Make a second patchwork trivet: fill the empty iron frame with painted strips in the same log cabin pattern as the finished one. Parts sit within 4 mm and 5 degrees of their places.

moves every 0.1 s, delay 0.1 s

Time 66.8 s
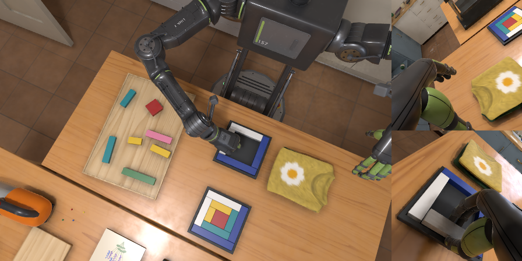C575 R530748307507600505593495463021t514525624i524561625m506560625r489543556l478542551e462697373 L615682285500600500541500591096t515512623i521394624m504394625r487393622l472396602e690654343

hold
hold
hold
Rt501506499i499498499m500496499
Rt500500501i500499500m500499500
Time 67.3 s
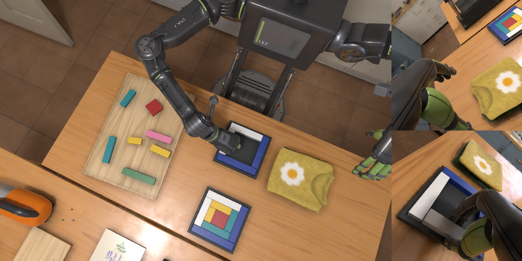C575 R530748307507600505593495463021t514525624i524561625m506560625r489543556l478542551e462697373 L615682285500600500541500591096t515512623i521394624m504394625r487393622l472396602e690654343

Rt500498500i500502500m500502500
Rt500496500i500504500m500504500
Rt500495499i500510500m500511499r500499502l500499501
Rt500497500i500508500r501496504l501498505
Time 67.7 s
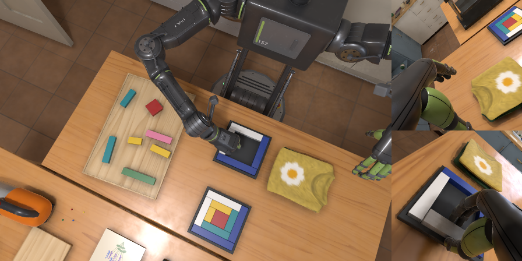C575 R530748307507600505593495463031t514520624i524566625m506566625r490543556l478541551e462697373 L615682285500600500541500591096t515512623i521394624m504394625r487393622l472396602e690654343

Rt500502500m500506500r500499505l500499504
Rr500499503l501498504
Rr500501504l501499504
Rl501500504
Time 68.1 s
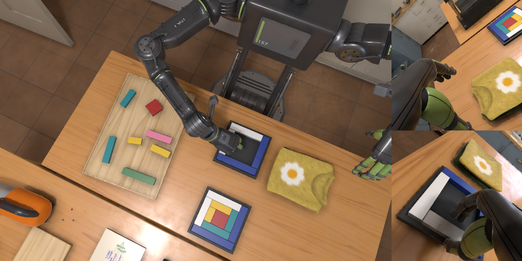C575 R530748307507600505593495463035t515522624i524571625m506572625r490541561l479539556e462697373 L615682285500600500541500591096t515512623i521394624m504394625r487393622l472396602e690654343

Rr500501503
Rr500500502
Rl500500501
R500500500r500499501
R500498500r500499501
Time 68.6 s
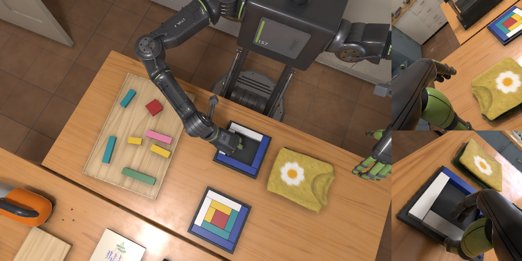C575 R530748307507600505593495463034t515522624i524571625m506572625r490541565l479539559e462697373 L615682285500600500541500591096t515512623i521394624m504394625r487393622l472396602e690654343

R499494500
R499491501
R498490503
R496490504
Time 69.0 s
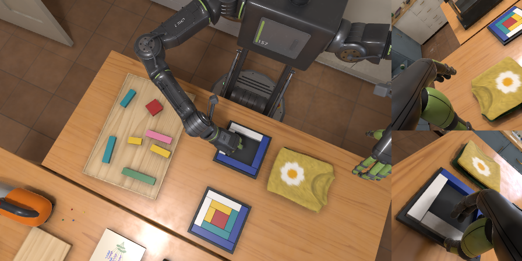C575 R530745307507600505593495463034t515522624i524571625m506572625r490540566l479539560e461696373 L615682285500600500541500591096t515512623i521394624m504394625r487393622l472396602e690654343

R491489505499501500500
R486486507e492490511
R480485510500501500500
R475488513500501500500
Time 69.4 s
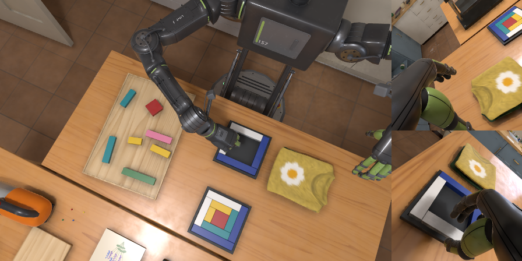C575 R525739309507600504592495462034t515522624i524571625m506572625r490540566l479539560e458692378 L615682285500600500541500591096t515512623i521394624m504394625r487393622l472396602e690653343

R469492515
R465496518500502500500
R463500519499502501500
R463502518499502501500e489498529
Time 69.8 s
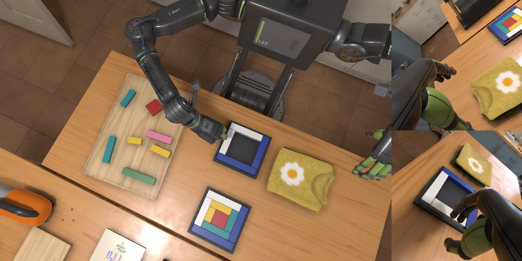C575 R511736316507600503591494460034t515522624i524571625m506572625r490540566l479539560e452692390 L615682285500600500541500591096t515512623i521394624m504394625r487393622l472396602e690654343

R463501517500502500500
R463500517500502500500
R463500517500502501500
R463501517500502501500
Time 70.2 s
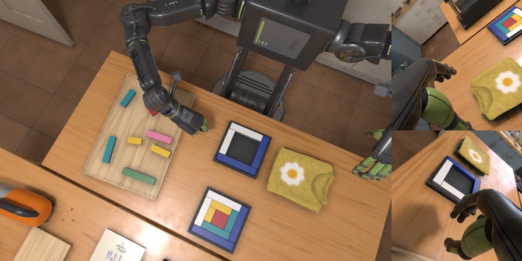C575 R495736323507600502590495457034t515522624i524571625m506572625r490540566l479539560e448692403 L615682285500600500541500591096t515512623i521394624m504394625r487393622l472396602e690654343

R462501518e496497525
R462501520499502500500
R463501520
R464502520500502501500
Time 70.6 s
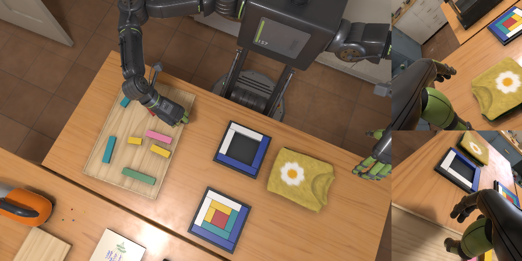C575 R476736332507600500589494454034t515522624i524571625m506572625r490540566l479539560e447692414 L615682285500600500541500591096t515512623i521394624m504394625r487393622l472396602e690654343

R464500519500502501500
R464500518500502501500
R463500517
R463500517499502500500
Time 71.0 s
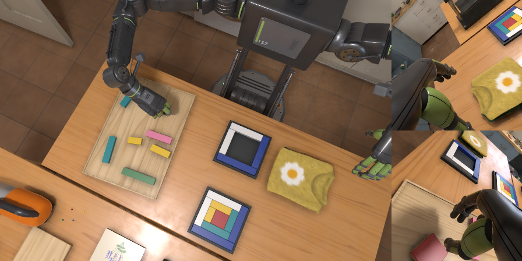C575 R462736339505600499588495452034t515522624i524571625m506572625r490540566l479539560e446692421 L615682285500600500541500591096t515512623i521394624m504394625r487393622l472396602e690654343

R464502518499502500500
R464505519500502501500
R465507519500502501500e500497507
R467509518
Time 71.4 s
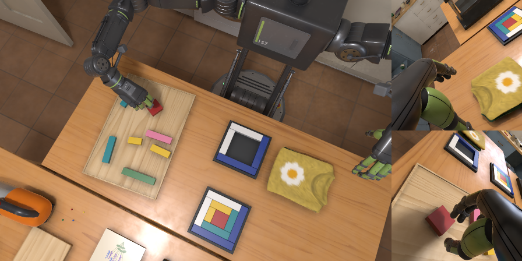C575 R445737346505600498586495450034t515522624i524571625m506572625r490540566l479539560e447691425 L615682285500600500541500591096t515512623i521394624m504394625r487393622l472396602e690654343

R471511515500501501500m500499500
R477512511500501501500
R484510508
R490507505
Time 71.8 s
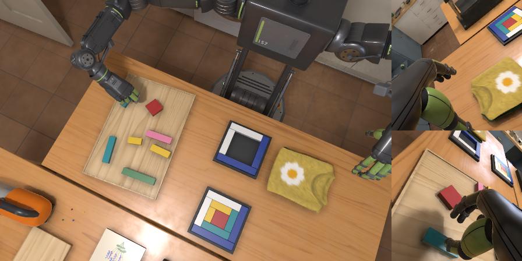C575 R433741352505600498585495448034t515522624i524571625m506571625r490540566l479539560e447692425 L615682285500600500541500591096t515512623i521394624m504394625r487393622l472396602e690654343

R494504502500501500500
hold
R500501500
hold
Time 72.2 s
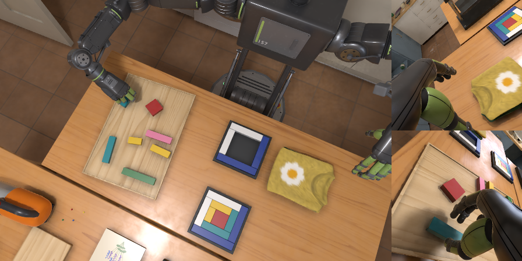C575 R431743353505600497585495447034t515522624i524571625m506571625r490540566l479539560e447693425 L615682285500600500541500591096t515512623i521394624m504394625r487393622l472396602e690654343

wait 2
R500503501
R499506501
R498509500
R499510499
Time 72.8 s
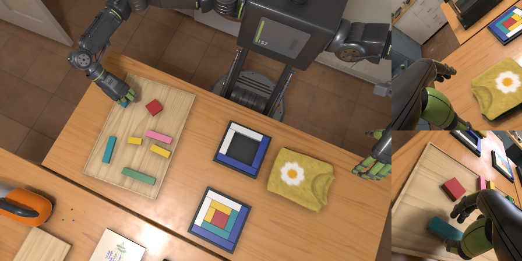C575 R431744353505600498585495447034t515522624i524571625m506571625r490540566l479539560e447693425 L615682285500600500541500591096t515512623i521394624m504394625r487393622l472396602e690654343

R500509499
R500507500
R500505501
R500504500
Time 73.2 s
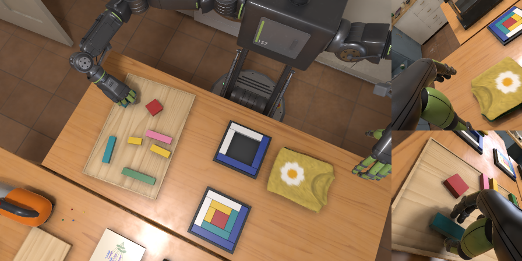C575 R431748353505600498585495447034t515522624i524571625m506571625r490540566l479539560e447694424 L615682285500600500541500591096t515512623i521394624m504394625r487393622l472396602e690654343

R500502500
hold
Rt500505500i500495500m500495500
hold
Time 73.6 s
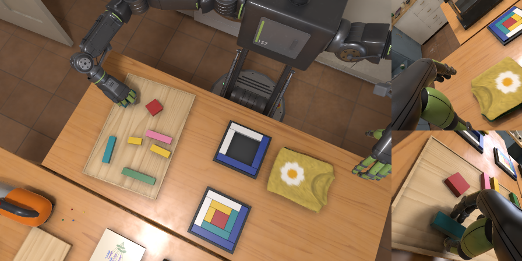C575 R430748353505600498585495447032t515523624i524570625m506570625r490540566l479539560e447694424 L615682285500600500541500591096t515512623i521394624m504394625r487393622l472396602e690654343

Rt500505500i500495500m500495500
Rt500504500i500495500m500495500
Rt500504500i500495500m500495500
Rt500501500i499499500m500499500
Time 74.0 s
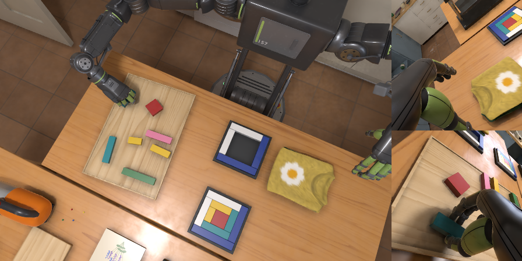C575 R431748353505600497585495447023t515527625i524564626m507564626r490540566l479539560e447694424 L615682285500600500541500591096t515512623i521394624m504394625r487393622l472396602e690654343

Rt501506498i499498499m500498498r500500499l500500499
Rt501511497i499497499m500496498r500500497l500500497
Rt501513497i499495499m500495498
Rt501511497i499495498r500500497l501500497
Rt501511497i499493498m499493498r500500497l501501498
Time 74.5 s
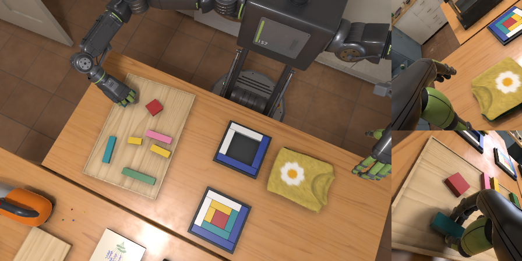C575 R430748353505600498585495447021t515529624i524565626m507565625r490540563l479539557e447694424 L615682285500600500541500591096t515512623i521394624m504394625r487393622l472396602e690654343

Rl501501498
Ri500494499r500500497l500500498
hold
Rt501512497r500501497l500500498
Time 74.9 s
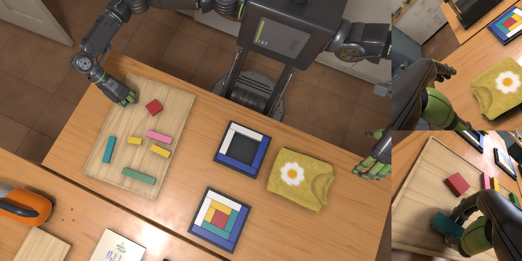C575 R430748353505600498585495447021t515528624i524564625m506564626r490540560l479540554e447694424 L615682285500600500541500591096t515512623i521394624m504394625r487393622l472396602e690654343

hold
R501501500
Rr500501498l500501499
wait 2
R500498500r499501499l500501499
R500495500
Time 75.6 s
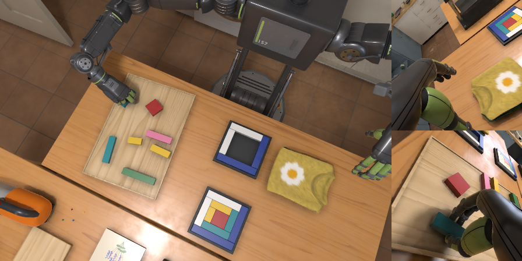C575 R431748353505600498585495447021t515528624i524564626m506564626r490542556l479541552e447694424 L615682285500600500541500591096t515512623i521394624m504394625r487393622l472396602e690654343

R500491500
R500487501
R502484500
R505483498
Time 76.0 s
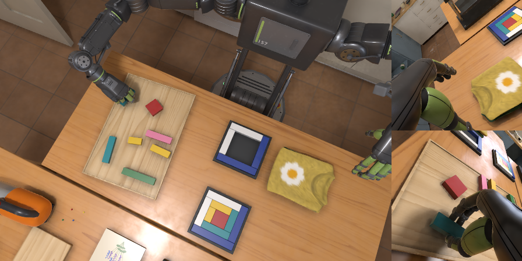C575 R431744353505600497585495447021t515528624i524564626m506564626r490543556l478542551e447693425 L615682285500600500541500591096t515512623i521394624m504394625r487393622l472396602e690654343

R511484495
R517487493500499500500
R522490491
R527493489500499500500
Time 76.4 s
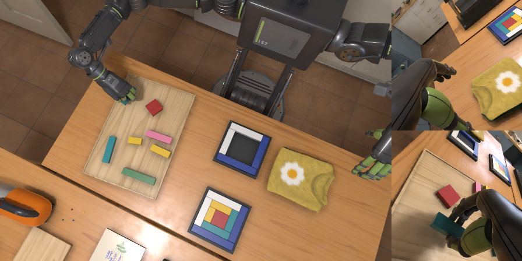C575 R436737350504600498585495448021t515528624i524564626m506564626r490543556l478542551e447692426 L615682285500600500541500591096t515512623i521394624m504394625r487393622l472396602e690654343

R532497487500499500500e499496501
R537500484500499500500
R539500483
R540500483499499500500
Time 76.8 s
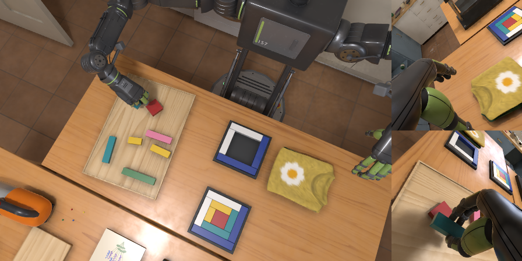C575 R453736343504600498586496449021t515528624i524564626m506564626r490543556l478542551e446691425 L615682285500600500541500591096t515512623i521394624m504394625r487393622l472396602e690654343

R540500484499498499500
R540501484
R540501483500499500500
R540501483500499500500e499498483
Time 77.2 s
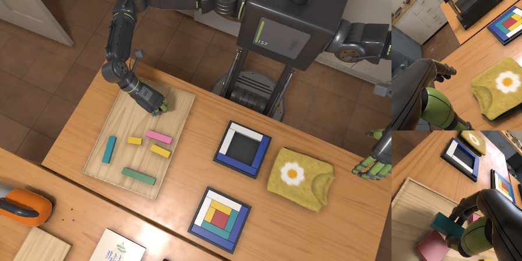C575 R468736337504600498587495451021t515528624i524564626m506564626r490543556l478542551e446692420 L615682285500600500541500591096t515512623i521394624m504394625r487393622l472396602e690654343

R539501484500499500500
R538500485t500512497
R538502484500499499500
R539504483500498499500
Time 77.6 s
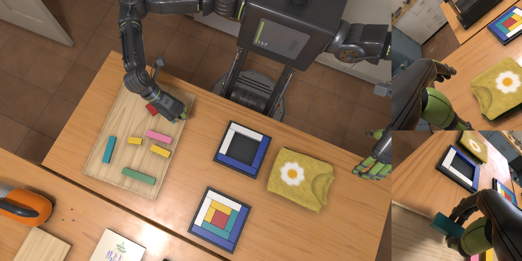C575 R486736330504600498588496452021t515528624i524564626m506564626r490543556l478542551e447692411 L615682285500600500541500591096t515512623i521394624m504394625r487393622l472396602e690654344

R539502483
R538499484499499500500
R538499484499499500500e506496472
R538501483499499500500
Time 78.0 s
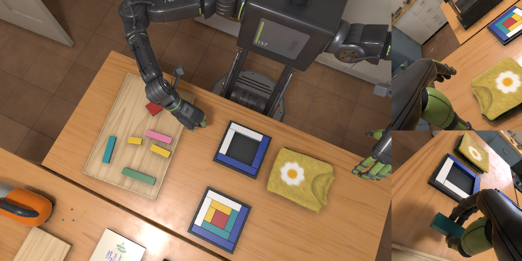C575 R505736322504600498589495454021t514528624i524564626m506564626r490543556l478542551e449692399 L615682285500600500541500591096t515512623i521394624m504394625r487393622l472396602e690654343

R538501483499499500500
R538500484500499500500
R538498483500499500500
R539498482500499500500e515495467
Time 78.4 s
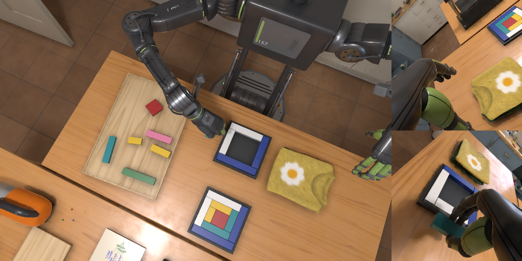C575 R520736316504600498589495455021t514528624i524564626m506564626r490543556l478542551e454691385 L615682285500600500541500591096t515512623i521394624m504394625r487393622l472396602e690653343

R538500483499499500500
R537502484499498500500
R536504486
R535505486e520498473
